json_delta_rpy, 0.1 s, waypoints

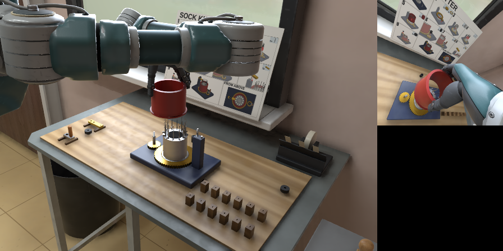R 494 -147 256, 6 -3 -100, 89 -46 6, 96, tips 15 -2 126, 22 111 121, 4 111 123, -13 106 121, -27 99 105. Base. Camera -298 -619 636, 79 39 -48, 46 -89 4

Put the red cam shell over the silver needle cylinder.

{"arm": {"position": {"x": -12.8, "y": -26.1, "z": -1.0}, "rotation": {"roll": -0.2, "pitch": 0.3, "yaw": -0.6}, "grip": 0.87, "thumb": {"thumb_x": -0.4, "thumb_y": 30.1, "thumb_z": 1.1}, "index": {"index_x": -1.3, "index_y": -19.3, "index_z": 5.7}, "middle": {"middle_x": 1.3, "middle_y": -10.9, "middle_z": 1.2}, "ring": {"ring_x": 0.7, "ring_y": -3.9, "ring_z": 1.0}, "little": {"little_x": -0.8, "little_y": 3.1, "little_z": -2.1}}, "base": {"forward": 0.0, "left": -0.1, "turn_left": 0.0}}
